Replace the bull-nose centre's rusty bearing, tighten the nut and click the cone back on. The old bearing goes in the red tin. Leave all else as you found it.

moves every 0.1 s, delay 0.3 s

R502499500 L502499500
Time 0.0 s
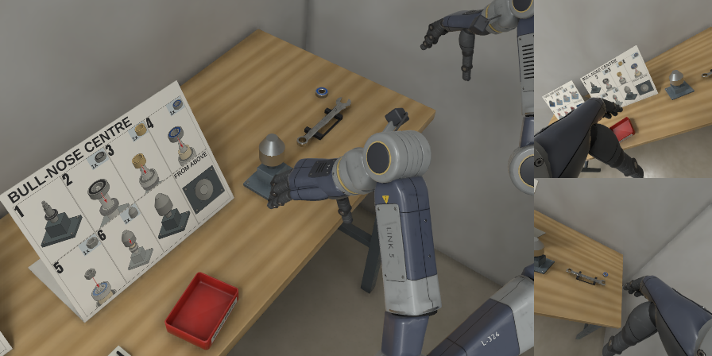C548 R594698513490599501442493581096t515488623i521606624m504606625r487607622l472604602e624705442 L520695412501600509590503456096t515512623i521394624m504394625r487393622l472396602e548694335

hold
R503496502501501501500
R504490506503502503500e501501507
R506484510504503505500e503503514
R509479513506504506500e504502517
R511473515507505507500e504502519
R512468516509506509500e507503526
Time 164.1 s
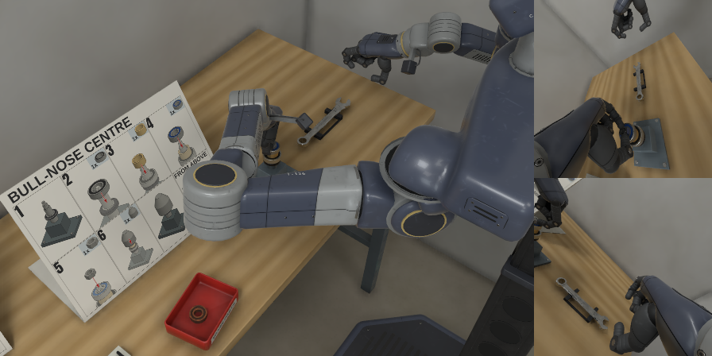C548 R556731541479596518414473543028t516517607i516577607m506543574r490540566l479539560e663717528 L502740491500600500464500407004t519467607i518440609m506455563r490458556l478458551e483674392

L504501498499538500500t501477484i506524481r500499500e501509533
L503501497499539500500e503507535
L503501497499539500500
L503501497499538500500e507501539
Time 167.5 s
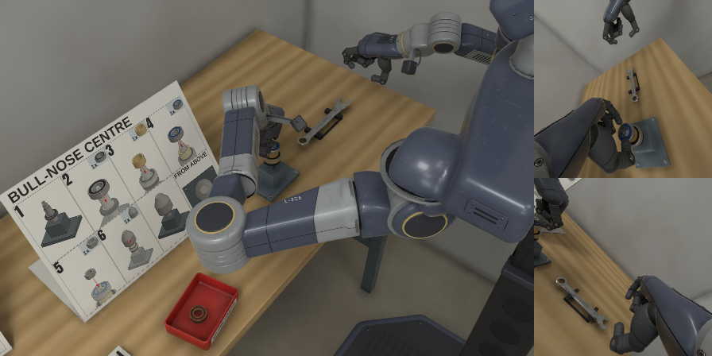C548 R556731541479596518414473543028t516517607i516577607m506543574r490540566l479539560e663718529 L503740490499600499473499404016t517475607i517431608m506456573r490460562l479460558e484686390

L500499499500460501500r500500502
L500499499501458500500
L501499499501457500500e501510536
L501500498499456500500
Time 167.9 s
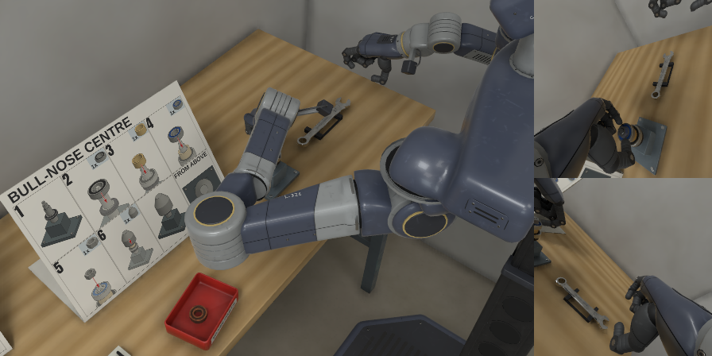C548 R556731541479596518414473543028t516517607i516577607m506543574r490540566l479539560e663717529 L503740490500600499529499404015t517475607i517431608m506457574r490460565l478461559e483685391

L501500499499456500500e507508548
L501500499499457501500
L501500498499457501500e511501545
L502501497499456500500e510484543
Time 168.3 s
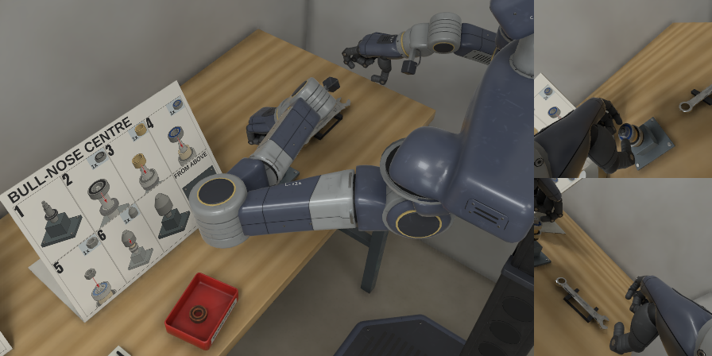C548 R556731541479596518414473543028t516517607i516577607m506543574r490540566l479539560e663717529 L503740490501600500585499448015t517475607i517431608m506457574r490460566l478461559e485690411

L501500498499456499500e511473541
L501500499499457500500e512472536
L502500499499457500500e513475531
L502500499499458500500e513475526
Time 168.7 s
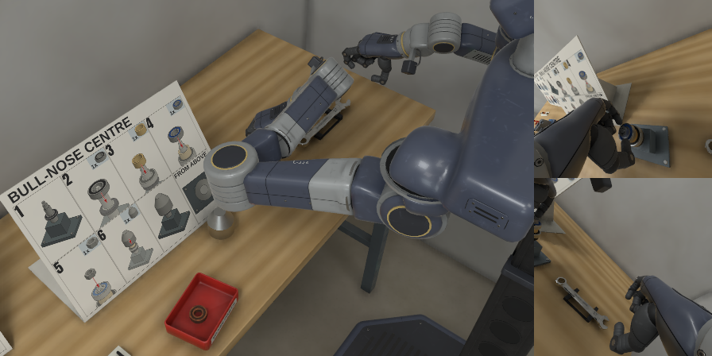C548 R556731541479596518414473543028t516517607i516577607m506543574r490540566l479539560e663717529 L503740490500600501599500511015t517475607i517431608m506457574r490460566l478461559e489685429

L501499499500465500500e510479520
L500499499500473500500e509484513
L500500498500485499500
L500500498500495499500
